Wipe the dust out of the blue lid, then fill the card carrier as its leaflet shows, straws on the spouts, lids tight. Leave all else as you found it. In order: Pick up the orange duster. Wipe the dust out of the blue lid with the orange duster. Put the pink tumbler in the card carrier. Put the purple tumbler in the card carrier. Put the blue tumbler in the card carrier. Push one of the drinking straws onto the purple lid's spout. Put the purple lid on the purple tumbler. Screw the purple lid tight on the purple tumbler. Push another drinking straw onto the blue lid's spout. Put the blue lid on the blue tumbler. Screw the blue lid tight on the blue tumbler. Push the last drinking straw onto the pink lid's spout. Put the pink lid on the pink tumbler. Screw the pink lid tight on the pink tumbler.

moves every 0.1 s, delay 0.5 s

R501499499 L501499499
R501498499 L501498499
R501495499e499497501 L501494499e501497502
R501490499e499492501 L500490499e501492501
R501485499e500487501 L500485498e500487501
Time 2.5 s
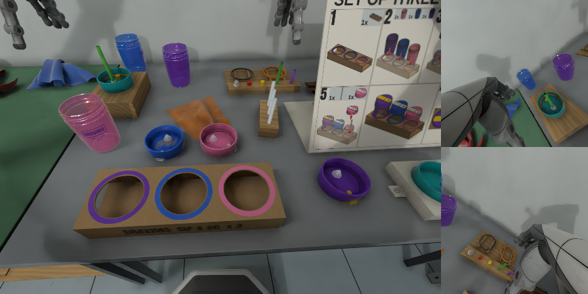C549 R538532369500600500500500600104t509490633i525612635m507613635r489613631e612516312 L409529355500600500500500400104t509510633i525388635m507387635r489387631e359536284

R500482498e500483501 L501482498e501483501
R500479498e499480501 L501478499e501480502
R501475499e498478501 L501474499e502478503
R501472499e498477501 L501472499e503476504
R501473499e498478501 L501473499e502477503
R501478499e499481501 L500478499e501480502
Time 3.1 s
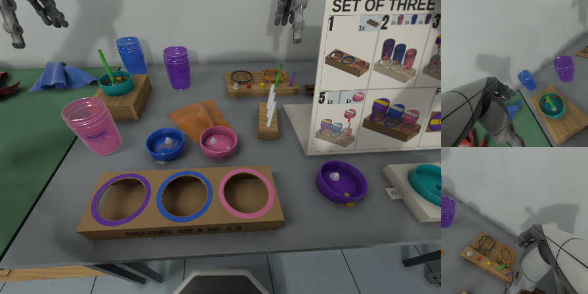C549 R538532369500600500500500600104t509490633i525612635m507613635r489613631e612516312 L409529355500600500500500400104t509510633i525388635m507387635r489387631e359536284

R501480499e499481501 L500480499e501482502
R500481499e500481501 L501480499e501482502
R500477499e499479501 L501477498e501479502
R501478499e499480501 L501477498e501479501
R501479498e499482501 L501479499e501481502
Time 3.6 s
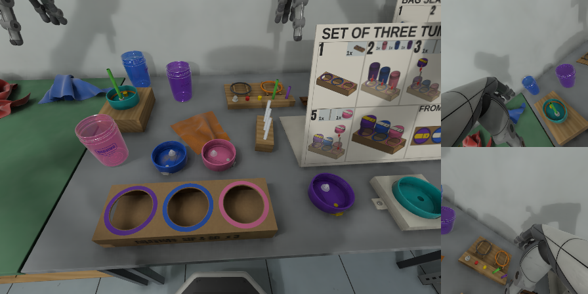C549 R538530369500600500500500600104t509490633i525612635m507613635r489613631e611514312 L409527355500600500500500400104t509510633i525388635m507387635r489387631e359533285

R501480499e499482501 L501480499e501482502
R501480499e499482501 L501479499e501482502
R501481499e500483501 L500481499e501483502
R501479498e499481501 L501479499e501482502
R501480499e499482501 L501480498e501482502
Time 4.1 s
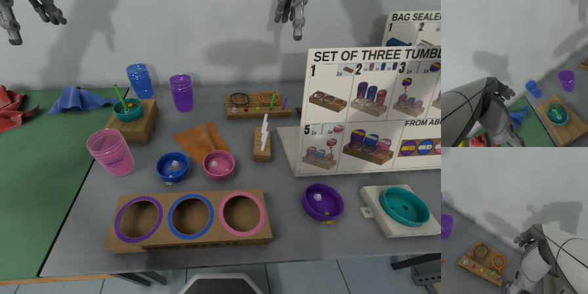C549 R538530369500600500500500600104t509490633i525612635m507613635r489613631e611514312 L409527355500600500500500400104t509510633i525388635m507387635r489387631e359533285

R501481499e499483501 L501480498e501482502
R501481499e499483501 L501481499e501483502
R500482499e499483501 L501482499e501483502
R500482498e499483501 L501482499e501484502
R501482498e499484501 L500481499e501483502
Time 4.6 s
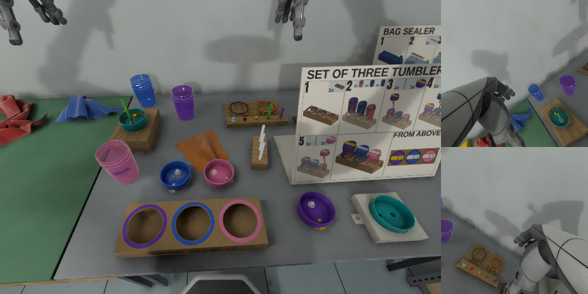C549 R538530368500600500500500600104t509490633i525612635m507613635r489613631e611514311 L409527355500600500500500400104t509510633i525388635m507387635r489387631e359533285

R501481499e499484501 L500481498e501483502
R501482499e499484502 L501482498e501484502
R501480499e499481501 L501479499e501481503
R501479498e500481501 L501479499e501481502
R501478498e499480501 L501478498e501480502
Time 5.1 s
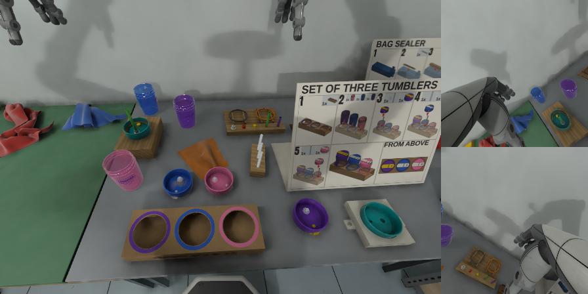C549 R538530369500600500500500600104t509490633i525612635m507613635r489613631e611515311 L409527355500600500500500400104t509510633i525388635m507387635r489387631e359534285

R501479499e499481501 L501479498e501481502
R501480499e499482501 L501479499e501481502
R501480499e499482501 L501480499e501482502
R501482499e499483501 L501481499e501483502
R501485498e500485501 L501485498e500486501
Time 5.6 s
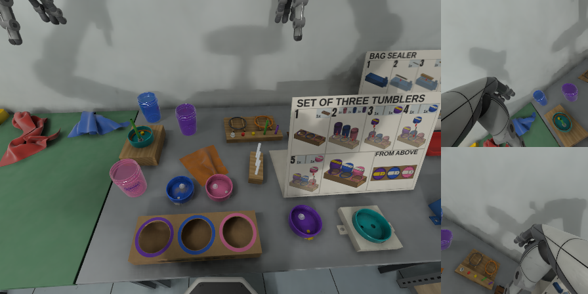C549 R538530368500600500500500600104t509490633i525612635m507613635r489613631e611514311 L409527355500600500500500400104t509510633i525388635m507387635r489387631e359534284

R501490498e501489502 L501489498e500489500
R501494499
L501497499
hold
hold
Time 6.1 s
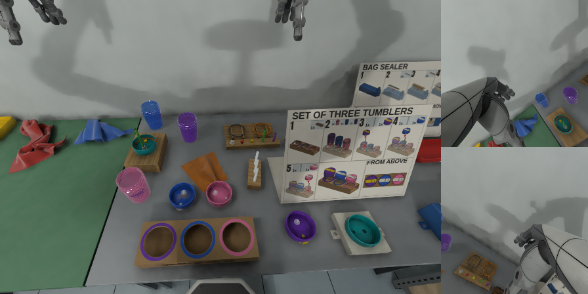C549 R538530369500600500500500600104t509490633i525612635m507613635r489613631e611515311 L409527355500600500500500400104t509510633i525388635m507387635r489387631e359534284

hold
hold
hold
Rr500489501
Rr499455493
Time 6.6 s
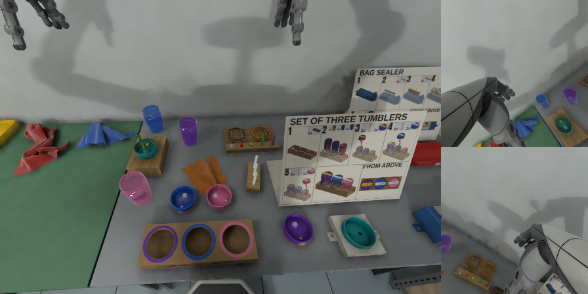C549 R538532369500600500500500600104t509490633i525612635m507613635r489613631e612516311 L409529355500600500500500400104t509510633i525388635m507387635r489387631e359536284

Ri501500500r499437468
Rr500446443
Rr501475449
Rr501495472
hold
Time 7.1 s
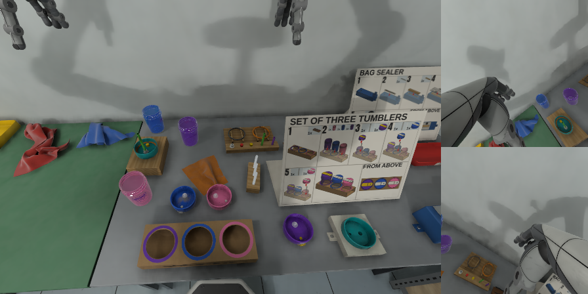C549 R538532369500600500500500600104t509490633i525612635m507613635r489606632e612516311 L409529355500600500500500400104t509510633i525388635m507387635r489387631e359536284

hold
hold
Lr499511501
Lr499545493
Li501500500r500563468
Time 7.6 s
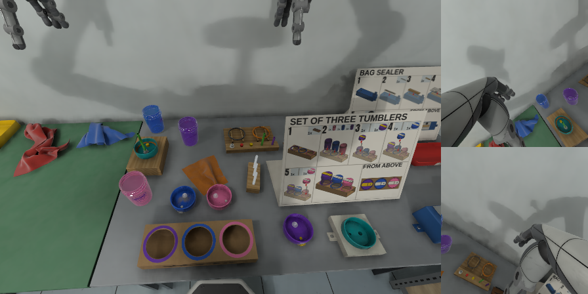C549 R538532369500600500500500600104t509490633i526612635m507613635r489543572e612516311 L409529355500600500500500400104t509510633i525388635m507387635r489387631e359536284

Lr501554444
Lr502525450
hold
Lr500500492
Rt500502501i500499500 Lr500500497
R497504497500502500500t501506501i500496501m500496500
R493511495500504500500t501509501i500493501m500493500
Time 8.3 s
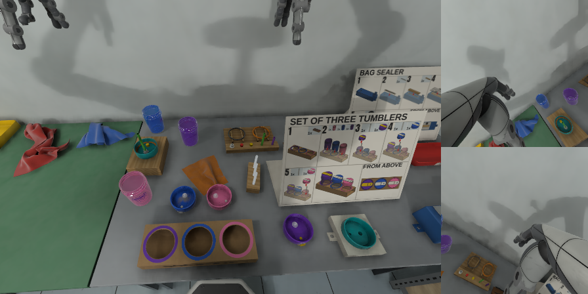C549 R538532369500600500500500600104t509490633i526612635m507613635r489543572e612516311 L409529355500600500500500400104t509510633i526388635m507387635r489456588e359536284

R485522493500508500500t502510500i500491500m500490500
R477532490500512500500t501507500i500489500m500489500e484501511
R471539488500515500500i500491499m500489500e478495512
R470541486501516500500t501502499i500491500m500489500e474492512
R470542486500516500500t501506500i500490500m500489500e470491513
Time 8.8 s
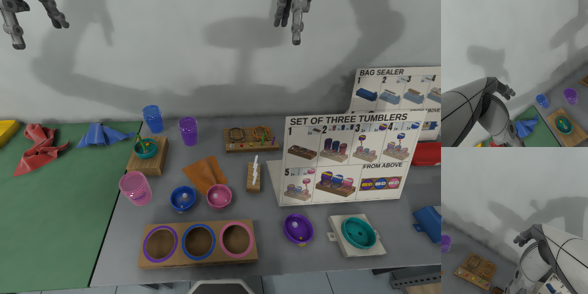C549 R537533368500600500502500600101t509493634i526610636m507611635r489543572e611517312 L409529355500600500500500400104t509510633i526388635m507387635r489457571e359536284

R471542487500516500500t501509500i500489500m500489500e465491514
R471542487500516500500t502510500i500490500m500494500e461491514
R471542487500516500500t502510500i500496500m500495500e458491513
R471541487500516500500t502510500i500497500m500496500e452494513
R471541487500516500500t500507499i500495499m500494499r500501499e451502513
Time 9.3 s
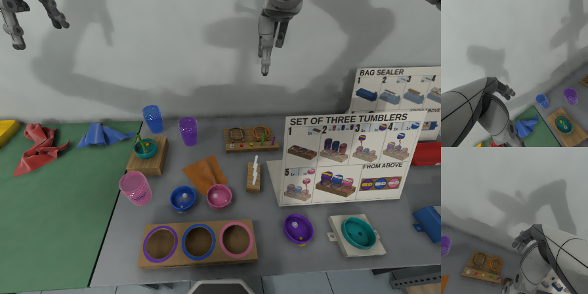C549 R524552363500600500526500597075t511503634i526594635m506593635r489543572e600514318 L409529355500600500500500400104t509510633i526388635m507387635r489457571e359536284

R471542487500516500500t500499500i500498500m500499500e450506512
R471542488500516501500t500499500m501500500e449511510
R471542487500515501500t500501500e448511507
R471542487500515500500i500501500e449518506
R472541488501515500500e452526505
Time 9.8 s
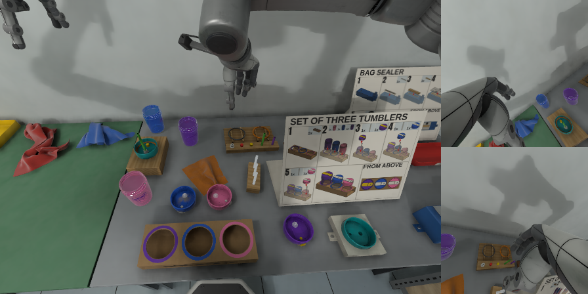C549 R510573357500600500550500586051t513516634i526583636m506584635r489543572e582510324 L409529355500600500500500400104t509510633i526388635m507387635r489457571e359536284

R474543488501515500500
R480546490500511501500m499500500
R488547494500506501500
R496541496500503501500
R500530498
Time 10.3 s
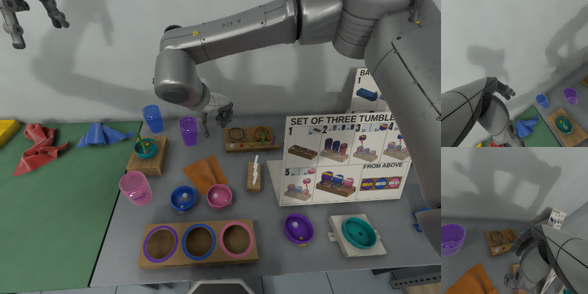C549 R494596351500600500573500568046t513519634i526581636m507582635r489544571e555515328 L409529355500600500500500400104t509510633i526388635m507387635r489457571e359536284

R501517499
L501499498
R501500499
hold
hold
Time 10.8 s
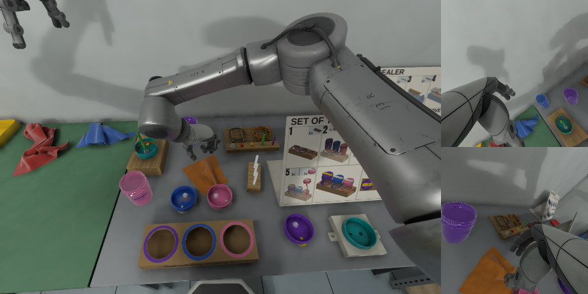C549 R485619348501600500584500554046t514520634i526582635m506582635r489544571e540533330 L410529355500600500500500400104t509510633i526388635m507387635r489457571e360536284

hold
hold
R502498498
hold
hold
R501500499
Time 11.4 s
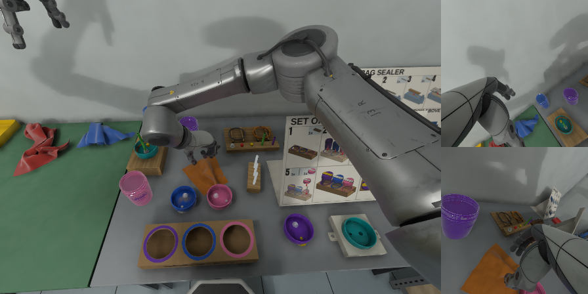C549 R485624348500600500584500554046t514520634i526582635m506582635r489544571e539536330 L410529355500600500500500400104t509510633i526388635m507387635r489457571e360536284

R501505499
R501511499
R501520499
R501527499
R501531500
R501529500
R501523499
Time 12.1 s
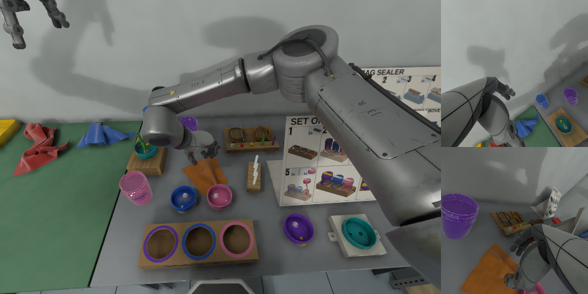C549 R485625348500600500584500554046t514520634i526582635m506582635r489544571e539537330 L410529355500600500500500400104t509510633i526388635m507387635r489457571e360536284

R501517499
R501511499
R501506499
R501502499
hold
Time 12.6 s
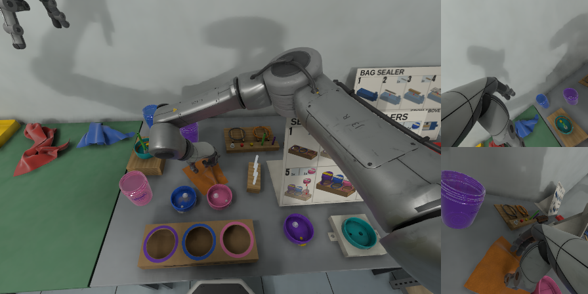C549 R485639348500600500584500554046t514520634i526582635m506582635r489544571e537546329 L410529355500600500500500400104t509510633i526388635m507387635r489457571e360536284

Rm501500500
hold
Ri500499500m500499500
Rt501504500i500495500m500496500
hold
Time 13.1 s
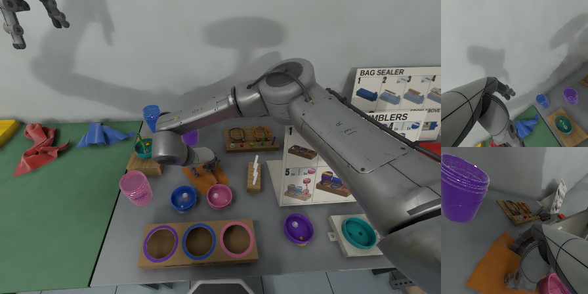C549 R485644348500600500584500554046t514520634i526582635m507581635r489544571e536549329 L410529355500600500500500400104t509510633i526388635m507387635r489457571e360536284

Rm500496500
Rt501504500i500495500m500496500
Rm500496500
Ri500495500m500496500
Rt501503500i500495500m500496500
Rt501503500i500495500m500496500
Rt501504500i500495500m500496500
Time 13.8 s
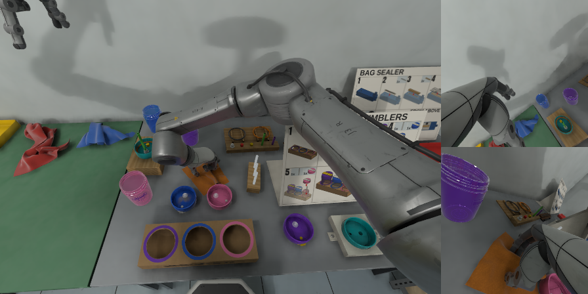C549 R485644348500600500584500554038t514523634i526578635m507576635r489544571e536549329 L410529355500600500500500400104t509510633i526388635m507387635r489457571e360536284

Ri500495500m500496500
Rt501504500i500495500m500496500
Ri500495500m500496500
Rt501504500i500495500m500496500
Rt501504500i500495500m500496500
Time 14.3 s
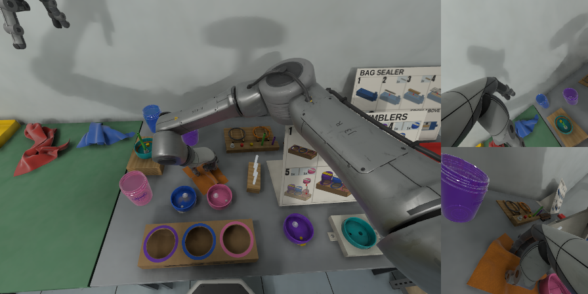C549 R485644348500600500584500554028t515526634i526571635m507570635r489544571e536549329 L410529355500600500500500400104t509510633i526388635m507387635r489457571e360536284

Rt501504500i500495500m500496500
Rt501504500i500495500m500495500
Rt501504500i500495500m500495500
Rt501504500i500495500m500495500
Rt501504500i500495500m500495500
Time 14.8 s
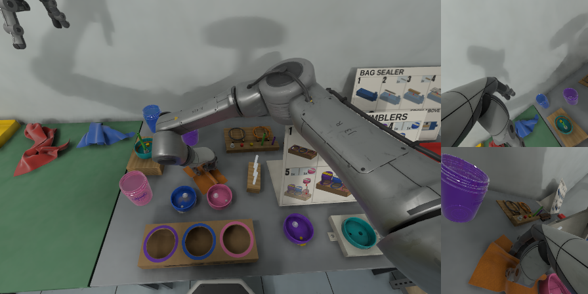C549 R485644348500600500584500554017t515531634i526564635m507564635r489544571e536549329 L410529355500600500500500400104t509510633i526388635m507387635r489457571e360536284

Rt501504500i500495500m500495500
Rt501504500i500495499m500495500
Rt501504500m500496500
Rt501505500
Rt500502500i499501501m500499500
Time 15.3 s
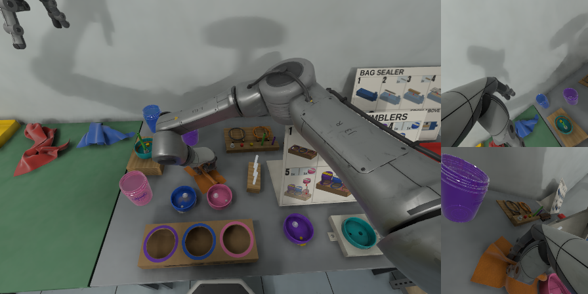C549 R485644348500600500584500554006t516535634i526557635m507557635r489544571e536549329 L410529355500600500500500400104t509510633i526388635m507387635r489457571e360536284

Rt501513496i498496499m499494497r500500499
Rt503523491i496490496m498489494r500500497
Rt503530487i495486494m498486492
Rt503528488r500500497
Rt503528488r500500497
Rt503528488i503484494r500500497
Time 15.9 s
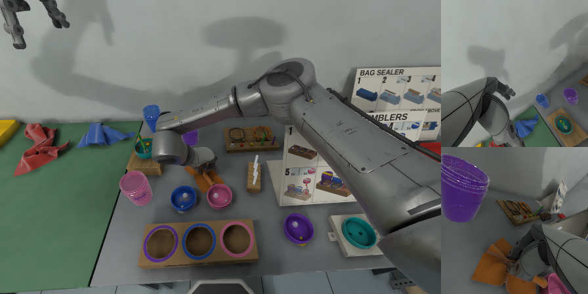C549 R485644348500600500584500554000t516538635i526553635m507552636r489544571e536549329 L410529355500600500500500400104t509510633i526388635m507387635r489457571e360536285

Rt503528488m499488493r500501497
Rt503528488r500501497
R501501499t503528488r500501497
R501497499t503528488r500501497
R501490499t503528488
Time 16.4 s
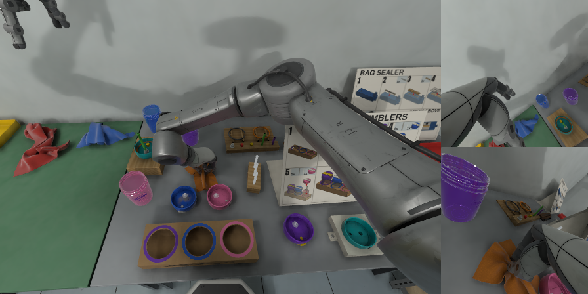C549 R485644348500600500584500554000t517540634i518554635m506549634r489544566e536549329 L410529355500600500500500400104t509510633i526388635m507387635r489457571e360536285

R501480499t503528488r500501498
R501471498t503529488
R501464498t503529488
R501459499t503529488
R501455500t503529488
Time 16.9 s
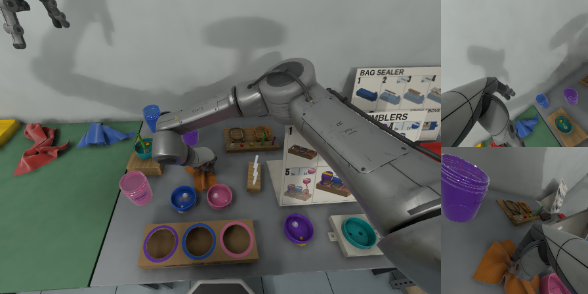C549 R485643348500600500584500554000t517540634i518554635m506549635r489546561e536548329 L410529355500600500500500400104t509510633i526388635m507387635r489457571e360536284

R501455499t503529488
R501463499t503529488
R501474499t503529488i502483493
R501487499t503529487
Rt503529488
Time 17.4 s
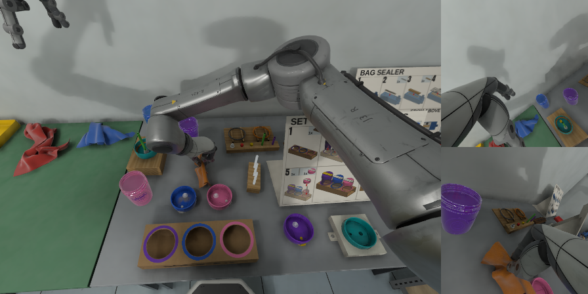C549 R485626348500600500584500554000t517540634i518554635m506549635r489546560e540535330 L410529355500600500500500400104t509510633i526388635m507387635r489457571e360536284

Rt503529487
Rt503529488i494487494
R501499499t503529487
Rt503529487 B499498503
Rt503529487 B495492511
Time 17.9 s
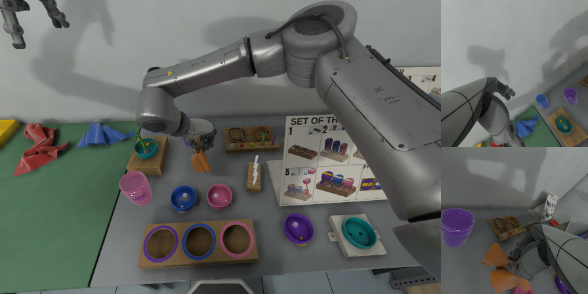C549 R485612348500600500584500554000t517540634i526551635m506550635r489546560e541527329 L410529355500600500500500400104t509510633i526388635m507387635r489457571e360536284

Rt503529487 B489485522
Rt503529487 B484477533
Rt503529487 B480469544
Rt503529487 B476462554
Rt503529487 B473456562
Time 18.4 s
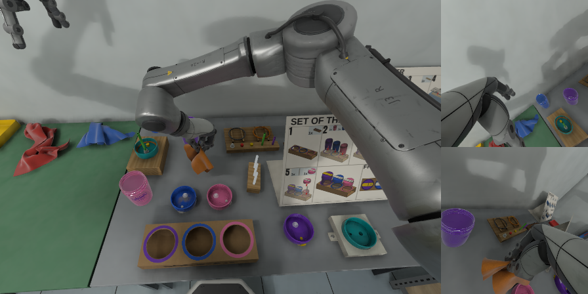C549 R485612348500600500584500554000t517540634i528550635m506550635r489546560e541527329 L410529355500600500500500400104t509510633i526388635m507387635r489457571e360536284

Rt503529487 B470451569
Rt503529487 B468447575
Rt503529487 B466444579
Rt503529487 B465442581
Rt503529487 B465442581
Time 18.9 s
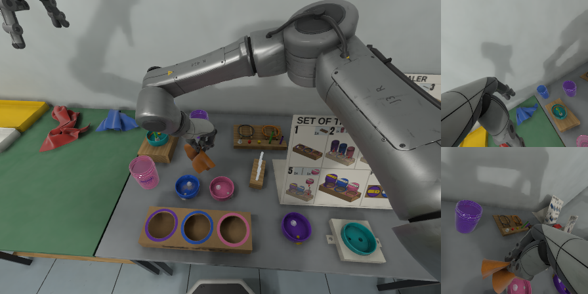C549 R485612348500600500584500554000t517540634i528550635m506550635r489546560e542527329 L410529355500600500500500400104t509510633i526388635m507387635r489457571e360535284

Rt503529487 B465442581
Rt503529487 B466444578
Rt503529487 B468447574
Rt503529487 B471452568
Rt503529487 B473457561
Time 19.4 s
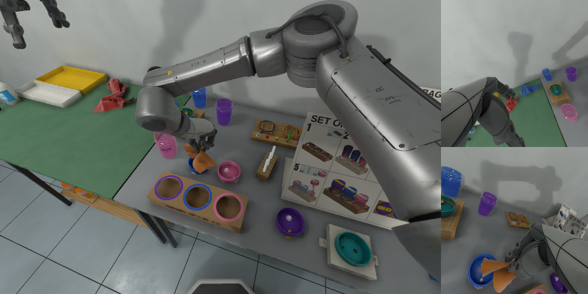C549 R485612348500600500584500554000t517541634i528550635m506550635r489546560e542527329 L410529355500600500500500400104t509510633i526388635m507387635r489457571e360536284

Rt503529487 B476463552
Rt503529487 B481471542
Rt503529487 B486478532
Rt503529487 B491486521
Rt503529487 B496494509
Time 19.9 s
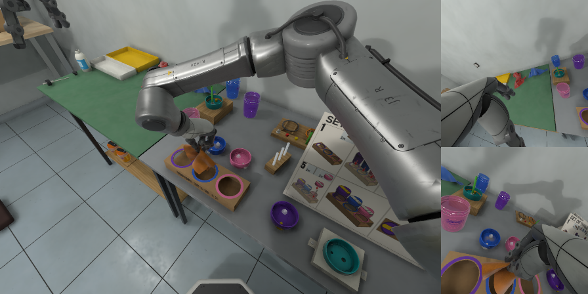C549 R485612348500600500584500554000t517541634i528550634m506550635r489546560e541528330 L410529355500600500500500400104t509510633i526388635m507387635r489457571e359536285

Rt503529487
Rt503529487
Rt503529487
Rt503529487
Rt503529487
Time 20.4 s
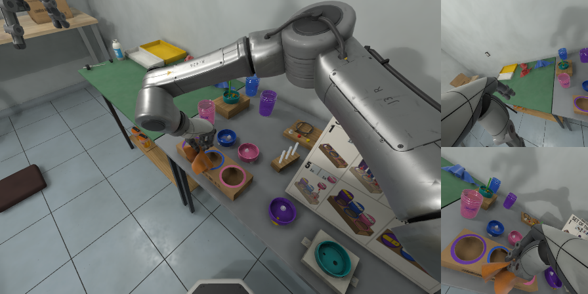C549 R484612349500600500584500554000t517541634i528550634m506550635r489546560e540528330 L409529356500600500500500400104t509510633i526388635m507387635r489457571e359536285

Rt503529487
Rt503529487
Rt503529487
Rt503529487
Rt503529487
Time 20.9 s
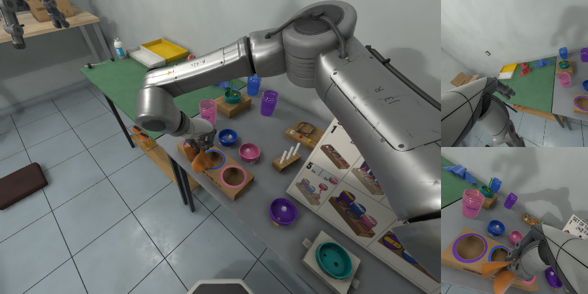C549 R485612348500600500584500554000t517541634i528550634m506550635r489546560e541527329 L410529355500600500500500400104t509510633i526388635m507387635r489457571e360536284

Rt503529487 L502499498t500498501i500502501m500501500
R504498501500498500500t503529487 L507503501500501499500m500502500e500500500
R508496505501495501500t503529487 L514510504500501497500e499499498
R513494510502490501500t503529487 L524519508499502494500e501506503
R518492514502487501500t503529487 L534527512499503491500
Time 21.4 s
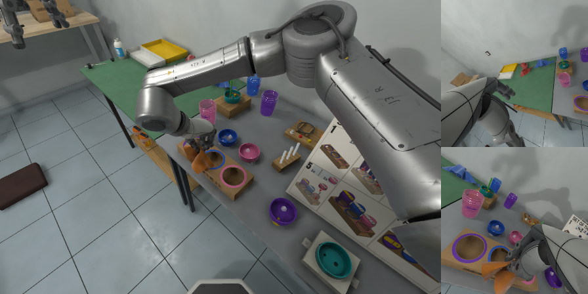C549 R485612348500600500584500554000t517541634i528550634m506550635r489546560e541528329 L410529355500600500500500400104t509510633i526388635m507387635r489457571e360536284

R521490516502485502500t503529487 L539532515499504489500
R522490517502484502500t503529487 L540535516498504489500
R521490517503484502500t503529487 L540534515498503489500
R521490517503484502500t503529487 L541534514499503489500
R521490517502484502500t503529487 L540534514499504489500
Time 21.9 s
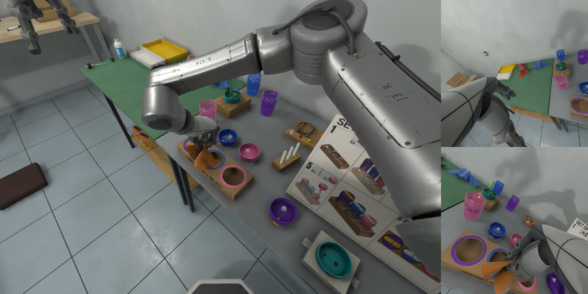C549 R488611350499600501579500561000t517541634i528550634m506550635r489546560e545525330 L415533357504600499498499400102t509508634i526391636m507389635r489457571e360536284

R522490517502484502500t503529487 L540534515499504489500
R522491517503484502500t503529487 L540535516499503489500
R521491517503484502500t503529487 L540535515499503489500
R521490517503484502500t503529488 L540535515499503489500
R522490517503484502500t503529488 L540534515499503489500
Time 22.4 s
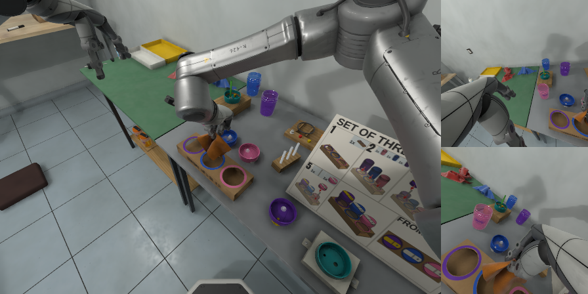C549 R498607360495600505559499581000t517541634i528550634m506550635r489546560e562518329 L436552365523597495492496400102t509508634i526391636m507389635r489457571e365550293

R522490516502484502500t503529488 L540534515500503489500
R521490517502484502500t503529488 L540535515500503489500
R521490518502484502500t503529487 L540536516499503489500
R521491518503484502500t503529487 L540535516499503489500
R521491517503484503500t503529487 L540535516499503489500
